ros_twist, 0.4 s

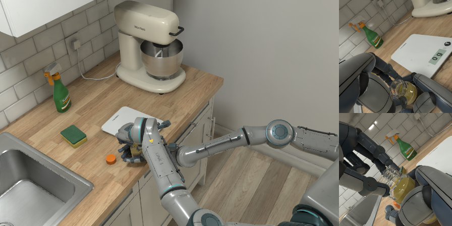R 674 340 47, 21 97 -9, 97 -21 9, 22, tips 17 31 119, 21 76 123, 2 61 120, -13 67 119, -28 84 106. L 659 303 98, 10 -10 -99, -99 2 -10, 25, tips 15 -25 122, 25 -67 123, 5 -64 123, -8 -28 67, -17 -31 58. Camera -21 738 945, 56 -50 -66, -66 -75 0

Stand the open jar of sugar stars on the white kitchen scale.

right_twist: {linear: {x: -0.014, y: -0.028, z: 0.040}, angular: {x: 0.00, y: 0.00, z: 0.00}}
right_gripper: {position: 0.087}
right_thumb: {thumb_x: -0.002, thumb_y: -0.033, thumb_z: 0.002}
right_index: {index_x: 0.000, index_y: 0.021, index_z: -0.005}
right_middle: {middle_x: 0.004, middle_y: 0.053, middle_z: 0.001}
right_ring: {ring_x: 0.002, ring_y: 0.049, ring_z: -0.001}
right_little: {little_x: 0.002, little_y: 0.009, little_z: -0.005}
left_twist: {linear: {x: 0.000, y: 0.000, z: 0.000}, angular: {x: 0.00, y: 0.00, z: 0.00}}
left_gripper: {position: 0.011}
left_thumb: {thumb_x: 0.007, thumb_y: -0.018, thumb_z: -0.006}
left_index: {index_x: -0.002, index_y: 0.007, index_z: -0.003}
left_middle: {middle_x: -0.001, middle_y: 0.009, middle_z: -0.005}
left_ring: {ring_x: 0.000, ring_y: -0.002, ring_z: -0.003}
left_little: {little_x: 0.000, little_y: 0.000, little_z: 0.000}
